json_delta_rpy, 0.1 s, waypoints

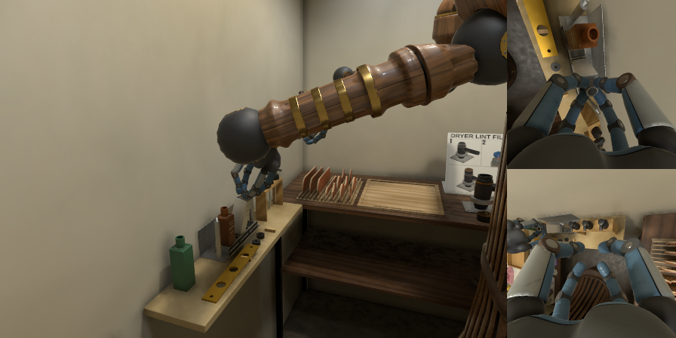R 589 -374 300, 46 42 -79, -58 -53 -62, 42, tips 0 -31 178, 31 0 179, 0 31 179, -31 0 179. L 683 -18 175, 45 11 -89, 67 62 42, 19, tips 0 19 177, 19 0 178, 0 -20 178, -19 0 178. Base. Camera 201 961 552, 40 -88 -27, -91 -41 -4

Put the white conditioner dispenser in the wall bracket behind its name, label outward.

{"right": {"position": {"x": 0.6, "y": 0.0, "z": -0.4}, "rotation": {"roll": 0.1, "pitch": 0.4, "yaw": 0.1}, "thumb": {"thumb_x": 0.0, "thumb_y": 0.6, "thumb_z": -0.1}, "index": {"index_x": 0.2, "index_y": 0.0, "index_z": 0.2}, "middle": {"middle_x": 0.0, "middle_y": 0.6, "middle_z": 0.2}, "ring": {"ring_x": -0.4, "ring_y": 0.0, "ring_z": 0.1}}, "left": {"position": {"x": -0.2, "y": -0.2, "z": -1.0}, "rotation": {"roll": 0.0, "pitch": 0.0, "yaw": -0.1}, "grip": 0.02, "thumb": {"thumb_x": 0.0, "thumb_y": -9.7, "thumb_z": -5.3}, "index": {"index_x": -15.8, "index_y": -0.5, "index_z": -8.9}, "middle": {"middle_x": 0.7, "middle_y": 16.9, "middle_z": -9.1}, "ring": {"ring_x": 12.3, "ring_y": 1.8, "ring_z": -6.3}}, "base": {"forward": -0.7, "left": 0.8, "turn_left": 0.0}}
